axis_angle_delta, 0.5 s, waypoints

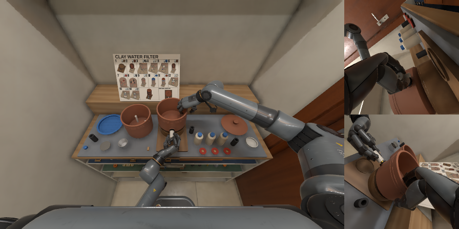R 588 -88 191, 26 0 -97, 0 100 0, 36, tips 17 20 123, 26 73 125, 6 74 124, -15 73 121. L 454 0 126, 100 -3 -2, 2 98 -21, 16, tips 16 -28 123, 25 -61 125, 6 -61 124, -14 -43 57. Base. Head 0 50. Camera 127 0 710, 64 0 -77, 0 -100 0

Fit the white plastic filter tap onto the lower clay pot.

right position: 0.0 0.0 0.0; gripper: 3.7; thumb: 0.0 0.0 0.0; index: 0.0 0.0 0.0; middle: 0.0 0.1 0.0; ring: 0.0 0.0 0.0
left position: 0.4 0.0 0.0; rotation: -0.04 -0.83 0.55 0.4; gripper: 0.1; thumb: 0.3 -2.3 -0.8; index: -0.1 1.2 -0.4; middle: 0.0 1.1 -0.5; ring: 0.0 0.1 0.1
head: 0.2 0.0
